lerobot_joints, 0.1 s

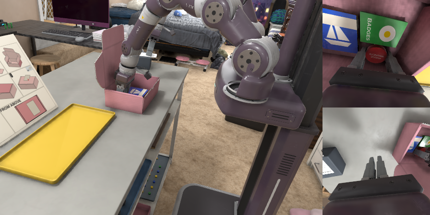R joints 18 32 19 85 21 43 -54, 516 -278 944, 14 21 -97, -37 92 15, 10. L joints -21 51 16 80 -9 24 30, 530 25 821, 17 1 -99, -3 100 0, 56. Torso joints 698. Base. Camera 151 875 1283, 20 -86 -47, -96 -28 10
{"right_j1.pos": 17.8, "right_j2.pos": 32.1, "right_j3.pos": 18.5, "right_j4.pos": 84.7, "right_j5.pos": 21.1, "right_j6.pos": 42.7, "right_j7.pos": -54.0, "right_grip.pos": 11, "left_j1.pos": -20.8, "left_j2.pos": 51.2, "left_j3.pos": 15.8, "left_j4.pos": 80.0, "left_j5.pos": -9.1, "left_j6.pos": 24.1, "left_j7.pos": 30.5, "left_grip.pos": 60, "t1.pos": 698.3, "forward.pos": 0.0, "left.pos": 0.0, "turn_left.pos": 0.0}

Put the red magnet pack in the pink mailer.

{"right_j1.pos": 17.8, "right_j2.pos": 32.1, "right_j3.pos": 18.5, "right_j4.pos": 84.7, "right_j5.pos": 21.1, "right_j6.pos": 42.7, "right_j7.pos": -54.0, "right_grip.pos": 11, "left_j1.pos": -20.8, "left_j2.pos": 51.4, "left_j3.pos": 16.2, "left_j4.pos": 80.0, "left_j5.pos": -9.4, "left_j6.pos": 23.3, "left_j7.pos": 30.8, "left_grip.pos": 55, "t1.pos": 698.4, "forward.pos": 0.1, "left.pos": 0.1, "turn_left.pos": 0.0}
